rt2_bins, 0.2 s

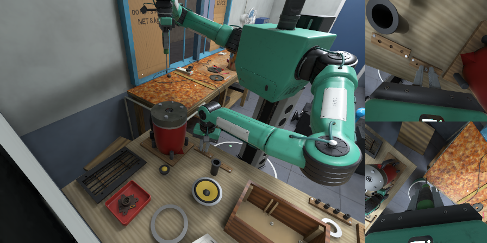R 499 -296 401, 0 0 -100, -26 -97 0, 29. L 479 94 31, 0 0 -100, 65 -76 0, 15. Base. Camera 837 516 602, -39 -69 -61, -88 46 4

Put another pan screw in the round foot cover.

0 128 128 128 128 128 128 255 128 129 125 128 128 128 221 128 128 128
